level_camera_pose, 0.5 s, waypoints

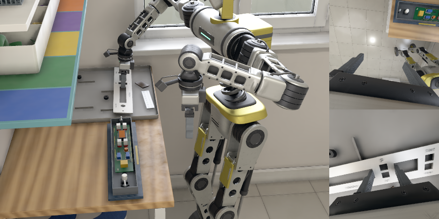R -202 1051 2051, -11 99 0, -8 -1 100, 56. L 68 756 1212, 0 100 0, 4 0 100, 110. Base. Camera 1075, 0 51 86, 100 1 0
R450763763489599500492499600056 L517689553500600500504500600110 B500500500

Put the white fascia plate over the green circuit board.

R450746750500600499491501600046
